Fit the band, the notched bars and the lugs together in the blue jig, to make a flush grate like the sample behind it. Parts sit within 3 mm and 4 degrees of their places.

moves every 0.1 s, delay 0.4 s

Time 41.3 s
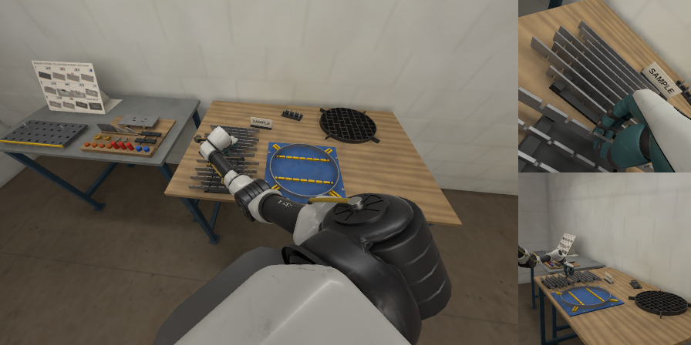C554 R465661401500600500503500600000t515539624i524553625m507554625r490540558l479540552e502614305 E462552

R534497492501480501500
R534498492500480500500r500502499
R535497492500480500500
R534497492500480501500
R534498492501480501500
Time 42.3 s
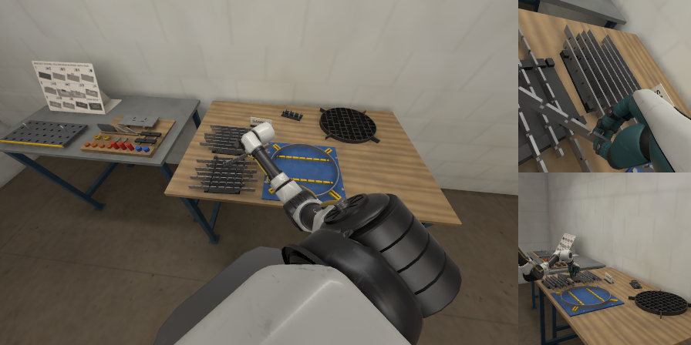C554 R495658395498600502445497584000t515539624i524553625m507554625r490543556l478541551e542624303 E462552

R535498492501480501500
R536498492500480501500
R535498493500480501500
R535498493500480501500
R535498492500480500500
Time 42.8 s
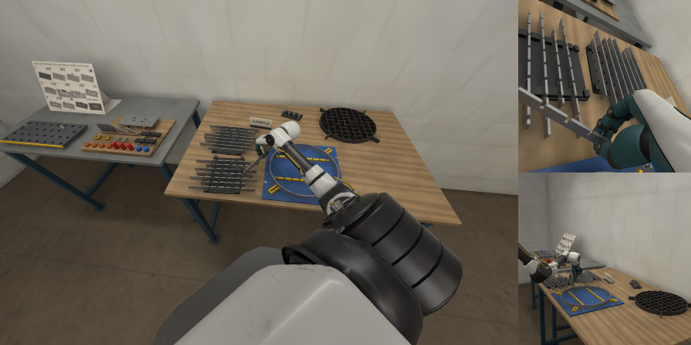C554 R511658391496600502420496560000t515539624i524553625m507554625r490543556l478541551e567615305 E462552

R534497493501480500500
R532497493501482501500
R526498494500485501500
R519499495500488500500
R510503496500493500500
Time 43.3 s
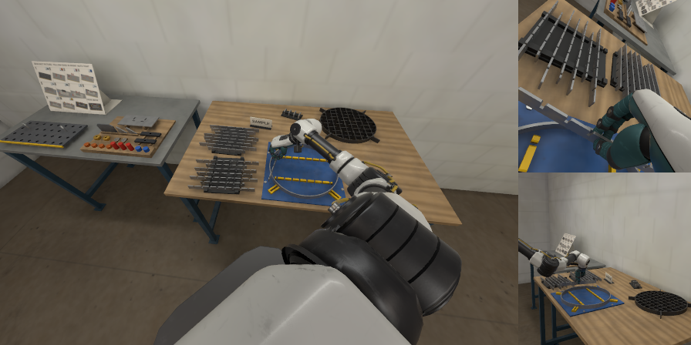C554 R528658388495600501404495529000t515539624i524553625m507554625r490543556l478541551e582601308 E462552

R504506498
R501509498
R500509499
hold
R499501499
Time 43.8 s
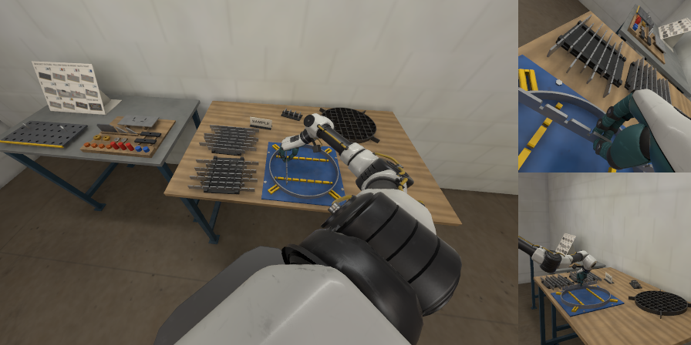C554 R537660386494600501401494512000t515539624i524553625m507554625r490543556l478541551e583598310 E462552

hold
hold
hold
Rt503513495
hold
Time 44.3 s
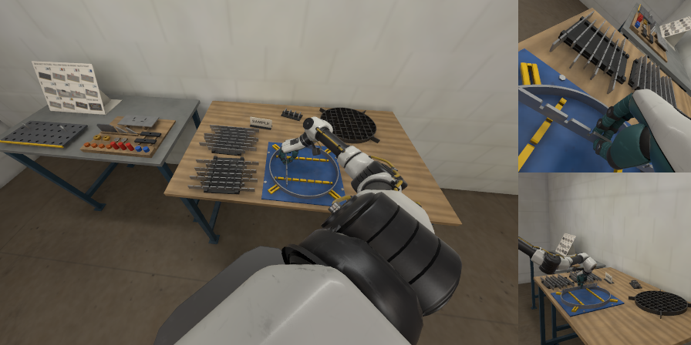C554 R537663386494600501401494512000t515539624i524553625m507554625r490543556l478541551e582600310 E462552

R498499499499501500500
R498500500499502500500
R498500500
R499500499500502500500
R499501499
R499503499
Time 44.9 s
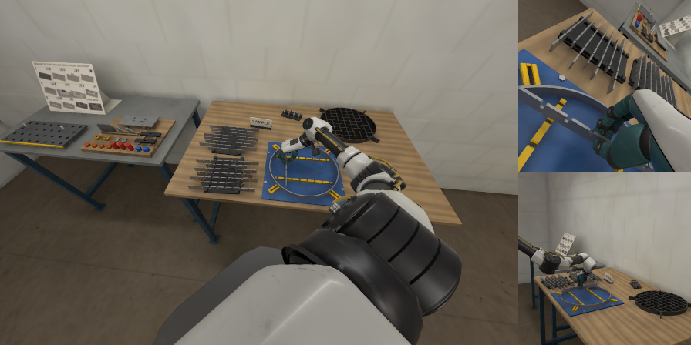C554 R537664387494600500401494513000t516539624i524553625m507554625r490543556l478541551e581600310 E462552

R499504499
R499506498
R499506498
R499506499
R500506499
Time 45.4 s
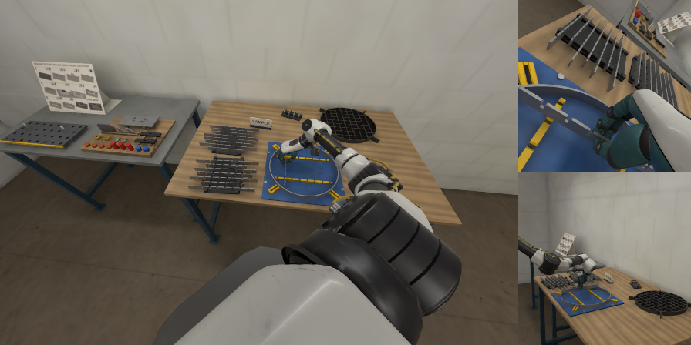C554 R536666387494600500401494515000t516539624i524553625m507554625r490543556l478541551e580602310 E462552

R500505499
R499504498
R499502499
R499500499
hold
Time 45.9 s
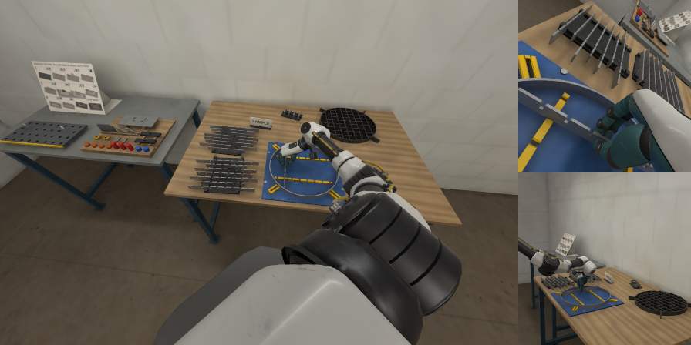C554 R537670387494600500401494515000t516539624i524553625m507554625r490543556l478541551e577604310 E462552

R500498498
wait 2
R499498499t501506498i499497499m499497499
Rt500499500i500499500m500499500
Rt500498500i500502500m500502500
Rt500496500i500505500m501504500
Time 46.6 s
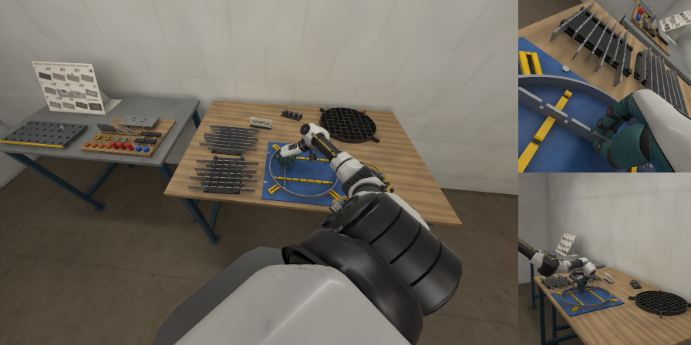C554 R536671387494600500401494515000t516539624i524553625m507554625r490543556l478541551e577605310 E462552

Rm500504500
Ri500503500m500503500
Ri500503500m500502500r500500503l501498502
Rm500502500r500499504l501498505
Rr500498507l500498505
Rr500499504
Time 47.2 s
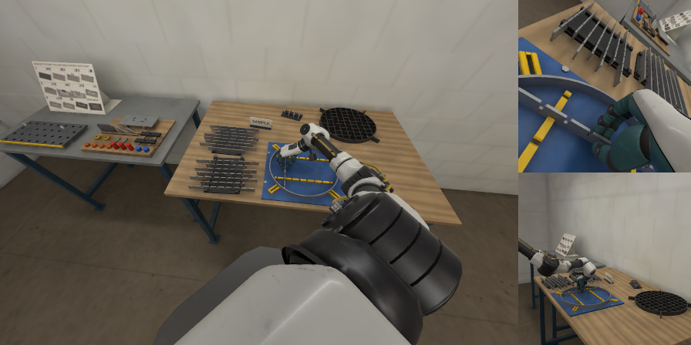C554 R536671387494600500401494515009t515534624i524558625m507558625r490543556l478541551e576605310 E462552

Rr500500503l500500502
Rr500500502l501500502
Rr500500502
R500497499l500500502
R500493499r500499501
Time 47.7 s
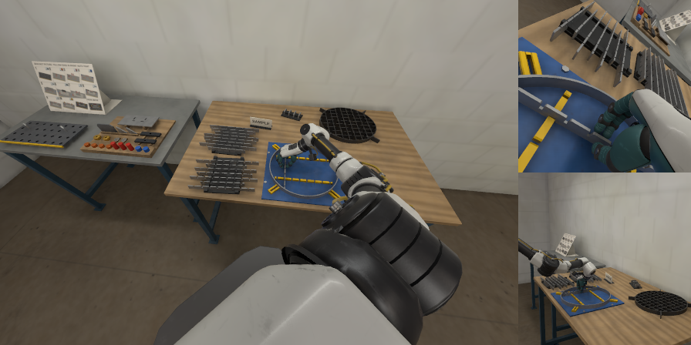C554 R536671387494600500401494515011t516534624i524560625m507560625r490541564l479539558e576605310 E462552

R500487499m499500500r500499501
R499481498r500499501
R497477498500501500500
R492478499500504500500t499499501
R485483500500508500500
R476490502500513500500
R470496502499517499500
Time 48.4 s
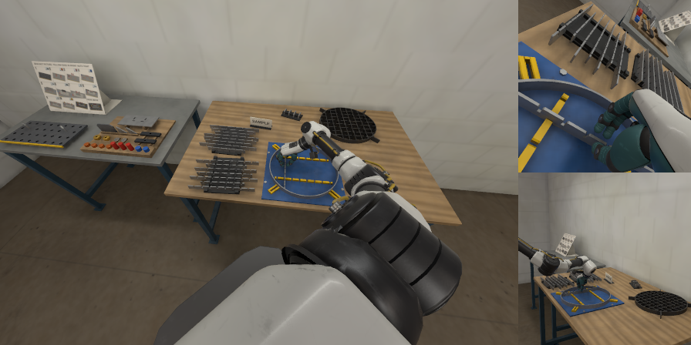C554 R536666387494600500401494515011t516534624i524560625m506560625r490540566l478539559e580601310 E462552

R465498502499519499500
R464498503500520499500
R464498503500520500500
R464498503500521500500
R464498502500521499500
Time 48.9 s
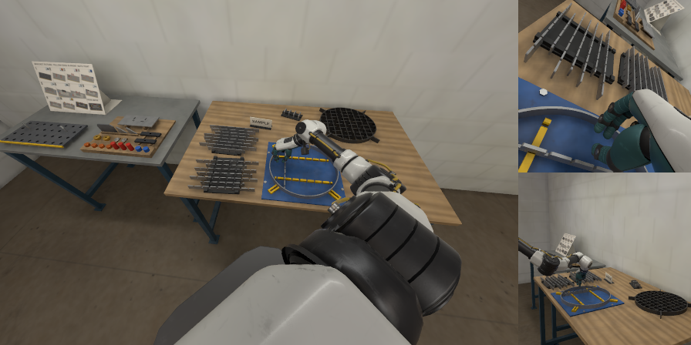C554 R527661388495600500406495534012t515533625i524560625m506560625r490540566l478539559e579605307 E462552

R463497502500521499500
R464498502500520499500
R464498503500520499500
R464499503500520499500
R464499503499520499500
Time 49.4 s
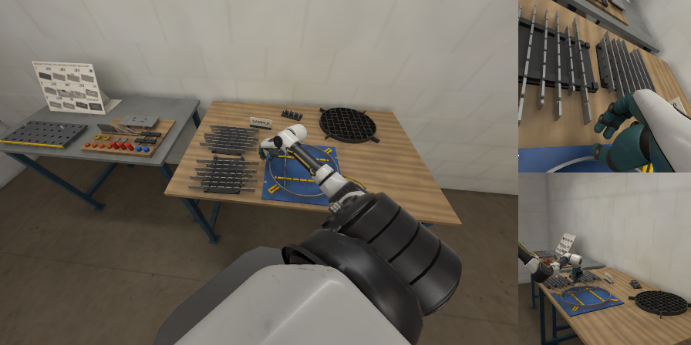C554 R509661390496600501424496565012t515533625i524560625m506560625r490540566l478539559e563619302 E462552

R465499503499520499500
R465498503500520499500
R465499502500520498500
R465499502500520498500
R465498502500520499500
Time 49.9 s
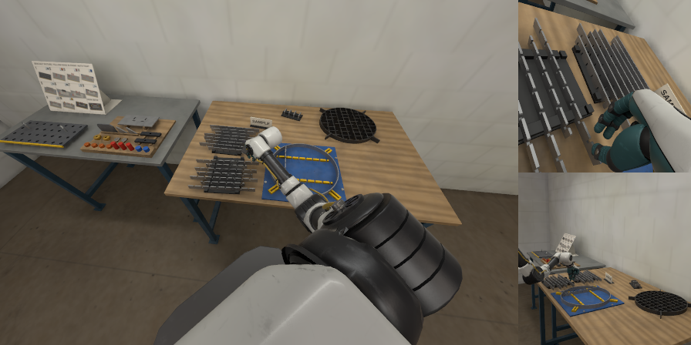C554 R492661392497600500450498587012t515533625i524560625m506560625r490540566l478539559e537627299 E462552

R465498502500520499500
R467500502500519499500
R471501502500516499500
R479504501500512499500
R486505500500508500500
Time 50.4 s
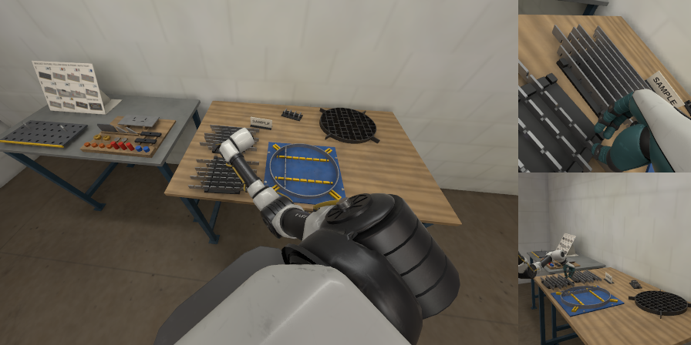C554 R473661394499600500487500599012t515533625i524560625m506560625r490540566l478539559e513624298 E462552

R494504499
hold
hold
R500502499
R500507499
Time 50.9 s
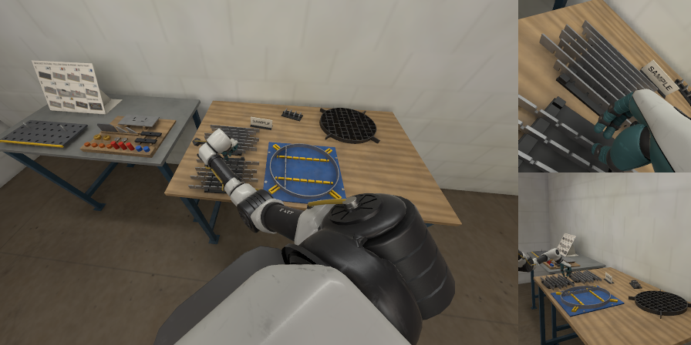C554 R464663395499600500505500600012t515533625i524560625m506560625r490540566l478539559e502618300 E462552

R500512499
R500514499
R500513498
R500509498
R500505498
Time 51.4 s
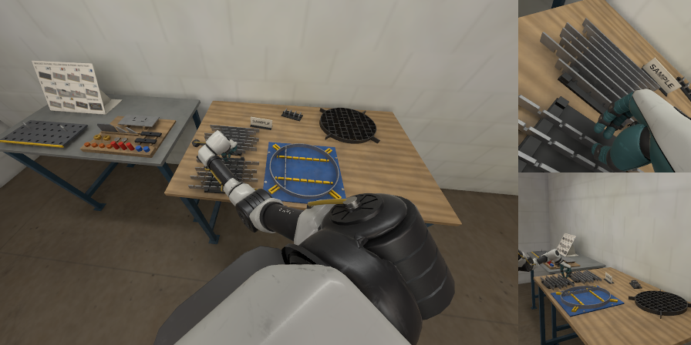C554 R464667395499600500505500600012t515533625i524560625m506560625r490540566l478539559e502618300 E462552

hold
hold
hold
Rt500506500i500495500m500495500
hold
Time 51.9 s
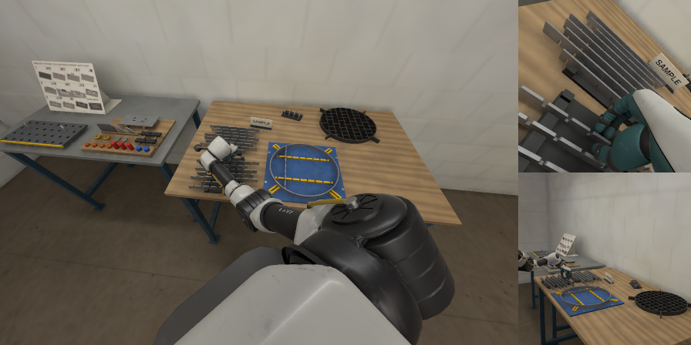C554 R464671395499600500505500600012t515533625i524560625m506560625r490540566l478539559e502618300 E462552

Rt500507500i500494500m500495500
Rt500506500i500494500m500495500
Rt500501499m500495500
Rt501507498i499497499m500499499
Rt501513495i498496497m500497497r500500498l501501498
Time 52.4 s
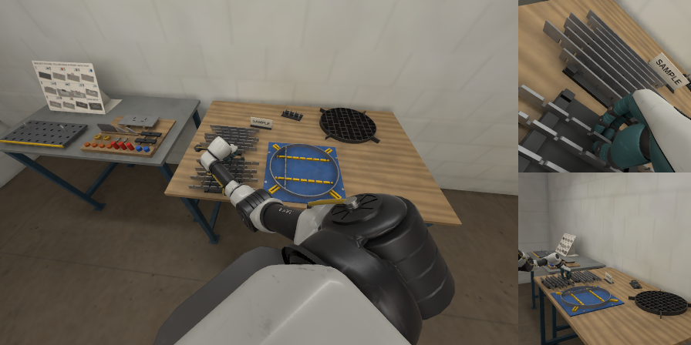C554 R464671395499600500505500600003t515538625i524556626m506556625r490540566l478539559e502618300 E462552

Rt502519493i498494496m500495496r500500497
Rr500500497l501501497
R500496499t502516494i499492497r500500497
R500492499t502515495m499493497r500500497l500500498
R500486499r500500497l500500498
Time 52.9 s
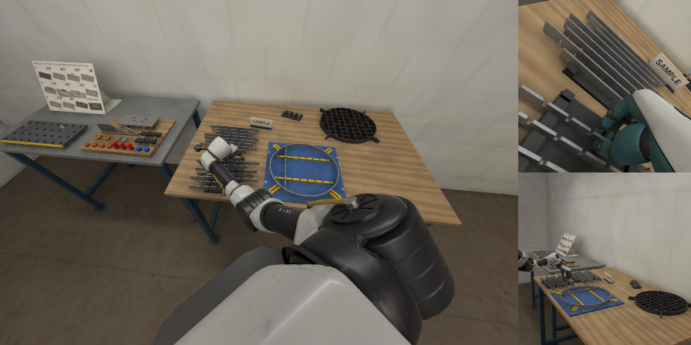C554 R464672395499600500505500600000t515540625i524554626m506555625r490540565l479539558e502618300 E462552

R499478499
R500472499r500501497l500501498
R506471498501497500500
R514474497501494500500
R525483496500489500500r500501498l500501498
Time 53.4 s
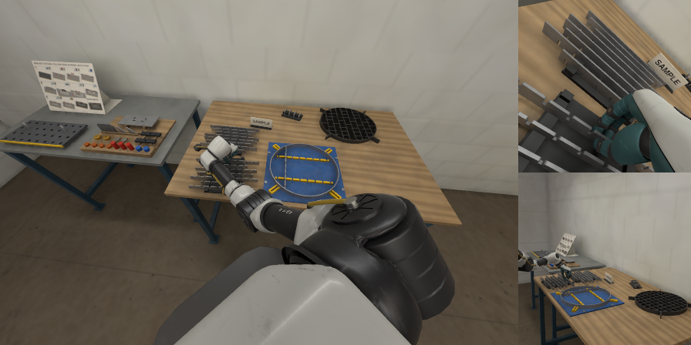C554 R464669394499600500505500600000t515541625i525555625m506555625r490540560l479540555e502618299 E462552

R533490496500485500500
R540496495500482500500
R542497495501480500500r499501499
R543498494501480501500
R543497494501480501500
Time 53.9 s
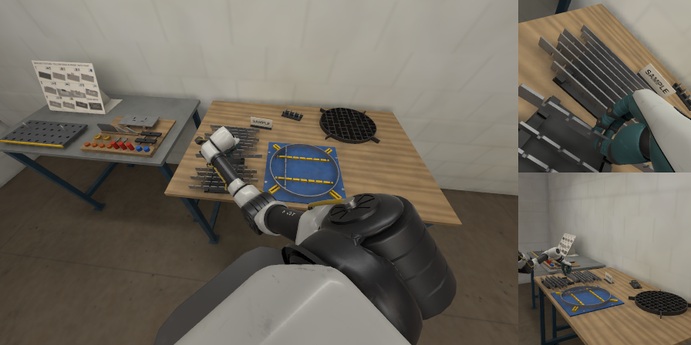C554 R471659394499600500495500600000t515541625i525554625m506555625r490542557l478542552e511623298 E462552

R543497494500480501500
R543497494500480501500
R543498494500480501500
R543498494501480501500
R543498494501480501500
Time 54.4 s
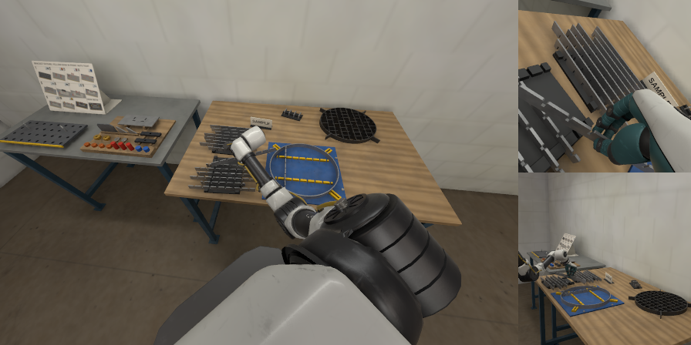C554 R493658391498600501459498591000t515541625i525554625m506555625r490542556l478542551e539627299 E462552

R544498494500480501500
R543497495500480501500
R543497495500480501500
R544498495501480501500
R544498495501481501500
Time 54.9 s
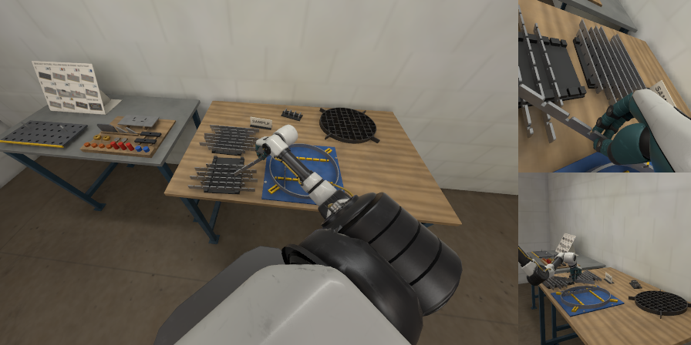C554 R512659389497600502432497573000t515541625i525554625m506555625r490542556l478542551e572616301 E462552

R545498496500481500500
R544497496500481500500
R542497496500481501500
R540497495501482501500
R532497496501485501500
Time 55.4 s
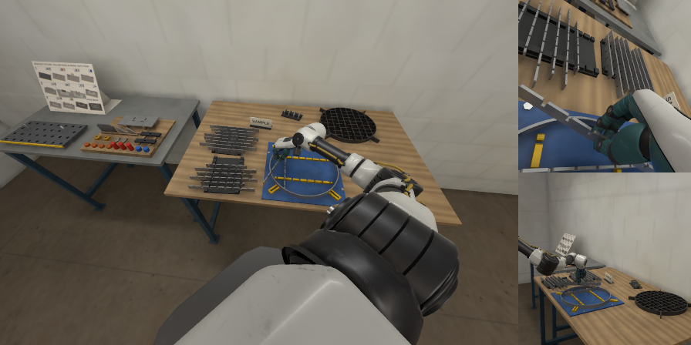C554 R533659386495600501411495546000t515541625i525554625m506555625r490542556l478542551e591593306 E462552

R524498496500488500500
R513502497500493500500
R505507498
R501509498
R500509498
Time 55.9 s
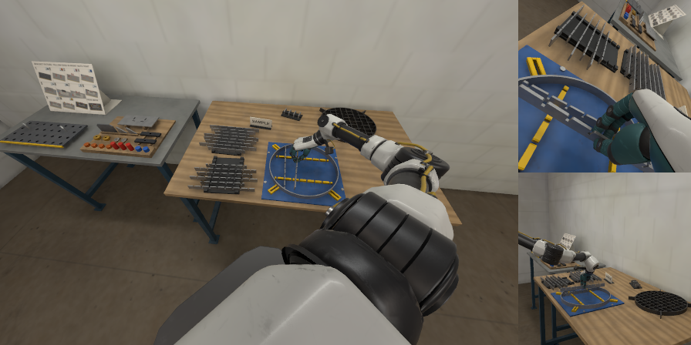C554 R552658385494600501402494518000t515540625i525554625m506555625r490542556l478542551e593585309 E462552

hold
R499500499
R499497499
hold
hold
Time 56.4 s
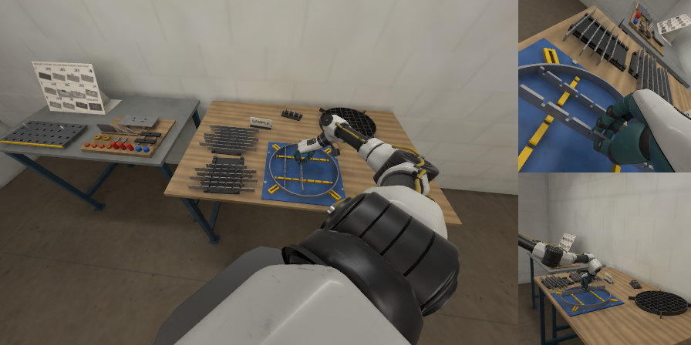C554 R555663384494600501401494514000t515540625i525554625m506555625r490542556l478542551e591590309 E462552

hold
hold
hold
hold
R498497499
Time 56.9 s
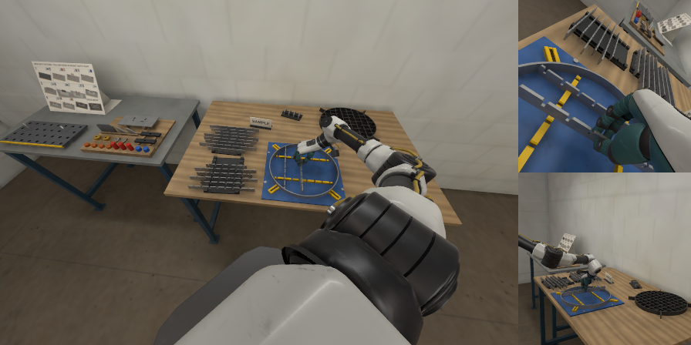C554 R555663385494600501401494514000t515540625i525554625m506555625r490542556l478542551e591590309 E462552

R498498499500500499500
R498499499500500498500
R498500498501500498500
R499501498501500498500
R499501498
R499501499
R499502499
